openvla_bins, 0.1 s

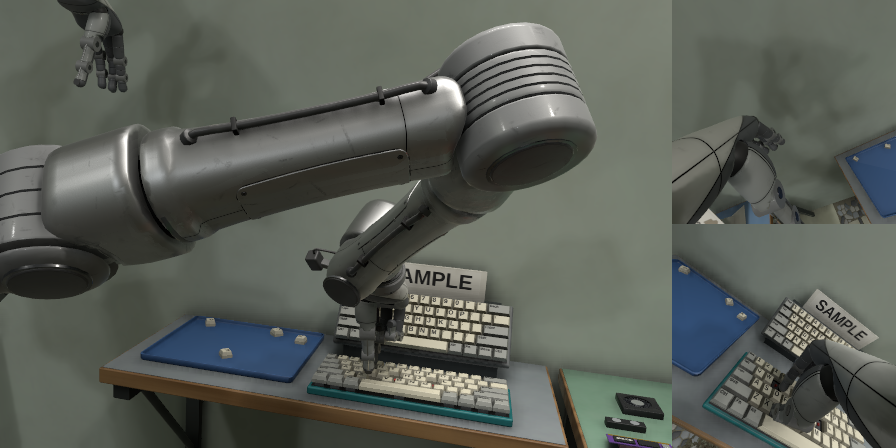R 53 204 927, -8 99 13, 27 -11 96, 10, tips 16 32 134, 17 70 136, 7 47 77, -11 44 68. L -372 -227 979, -7 98 17, -5 16 -98, 104, tips 9 10 133, 25 -112 135, 6 -113 135, -11 -113 131. Base. Camera 407, 6 -98 -17

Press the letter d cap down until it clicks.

128 128 127 128 128 128 25 128 128 128 128 128 128 128 128 128 128 128 129 128 128 128 128 128 128 255 128 128 128 128 128 128 128 128 128 128 128 128 128 128 128
